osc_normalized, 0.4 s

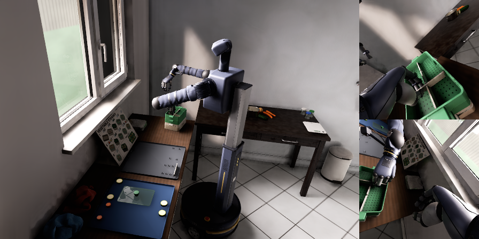R 681 -166 289, 0 0 -100, 22 98 0, 14, tips 15 32 125, 21 61 125, 4 61 126, -12 62 122, -28 63 109. L 523 -53 136, 4 -16 -99, -23 96 -17, 0, tips 16 -42 122, 23 -56 124, 6 -56 124, -10 -43 57, -21 -40 53. Base. Camera -734 1555 1119, 53 -72 -45, -79 -61 5

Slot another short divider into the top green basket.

[0.000, 0.000, 0.000, 0.000, 0.000, 0.000, 0.72, 0.000, 0.000, 0.000, 0.000, 0.000, 0.000, 0.000, 0.000, 0.000, 0.000, 0.000, 0.000, 0.000, 0.000, 0.000, 0.000, 0.000, 0.000, 0.000, 0.000, 0.000, 0.93, -0.006, 0.082, 0.028, 0.007, -0.054, 0.014, 0.002, -0.050, 0.016, 0.000, 0.000, 0.000, -0.006, -0.005, -0.001, 0.000, 0.000, 0.000]
